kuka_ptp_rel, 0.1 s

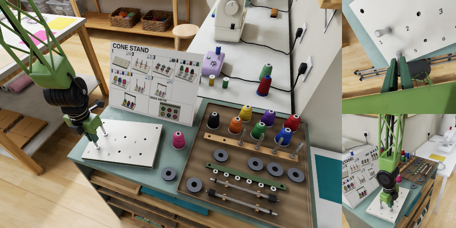R joints -14 52 121 -1 7 15, 714 158 76, 0 0 -100, 0 -100 0, 8. Torso joints 855. Camera 409 -300 683, 62 28 -73, 35 -93 -6

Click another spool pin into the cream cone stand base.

PTP_REL {A1 -0.02, A2 0.22, A3 -0.06, A4 0.03, A5 -0.17, A6 -0.01}
GRIP(0.0)
